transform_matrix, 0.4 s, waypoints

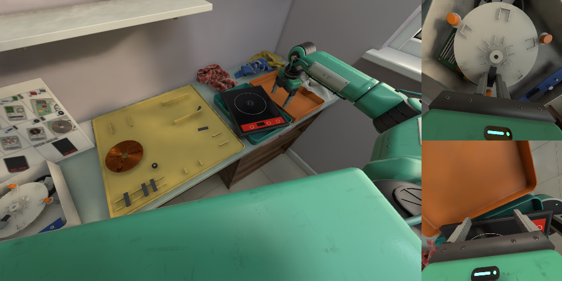R 619 -469 886, 0 0 -100, -100 -7 0, 100. L 277 628 858, 1 0 -100, -46 -89 0, 20. Base. Camera 122 -13 1361, 54 -11 -83, -20 -98 0
right matrix: 0.070 -0.998 0.001 0.619 -0.998 -0.070 0.003 -0.469 -0.003 -0.001 -1.000 0.886; gripper: 0.100
left matrix: 0.886 -0.464 0.006 0.277 -0.464 -0.886 -0.001 0.628 0.006 -0.001 -1.000 0.858; gripper: 0.020
base: 0.000 0.000 0.000

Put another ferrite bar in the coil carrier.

right matrix: 0.070 -0.998 0.001 0.619 -0.998 -0.070 0.004 -0.469 -0.004 -0.001 -1.000 0.885
left matrix: 0.886 -0.464 0.007 0.278 -0.464 -0.886 -0.001 0.626 0.006 -0.002 -1.000 0.876
